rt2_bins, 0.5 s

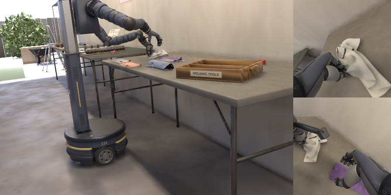R 530 -213 919, 10 7 -99, 99 5 10, 53, tips 15 13 124, 21 81 125, 4 81 125, -13 82 122, -27 83 110. L 588 8 820, 3 -2 -100, -91 -42 -2, 0, tips 15 -38 126, 22 -52 126, 3 -50 127, -13 -47 122, -27 -49 109. Base. Camera -506 -2321 1086, 39 89 -25, 90 -42 -8

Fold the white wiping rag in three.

0 128 128 128 128 128 128 115 128 128 128 128 128 128 128 128 128 128 128 128 128 128 128 128 129 133 128 128 128 255 129 118 124 127 134 125 128 130 127 128 128 128 128 128 128 128 128 128
